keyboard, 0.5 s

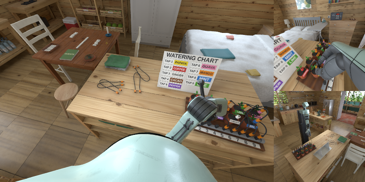R 369 501 314, 11 79 61, 99 0 -17, 0, tips 16 44 147, 22 69 149, 8 54 75, -14 52 67. Base. Camera 1575, 0 79 61, 100 0 0

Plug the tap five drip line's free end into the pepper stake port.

> d4 r11 w3 i2
